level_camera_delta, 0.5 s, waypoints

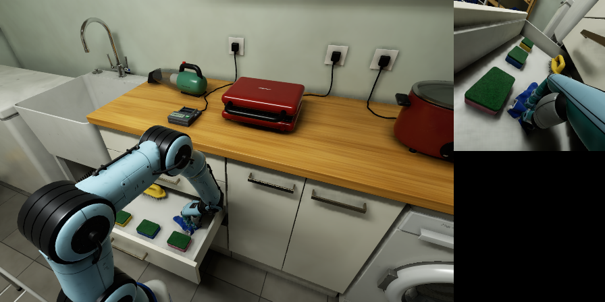R -184 981 669, -1 100 0, -88 -1 47, 0, tips 20 47 148, 25 65 150, 4 60 149, -15 60 145, -33 62 131. Camera 1000, -1 62 79, 100 2 0

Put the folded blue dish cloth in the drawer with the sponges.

R507502496501500500554t498472500i499528498m500531500r500529499l500530499
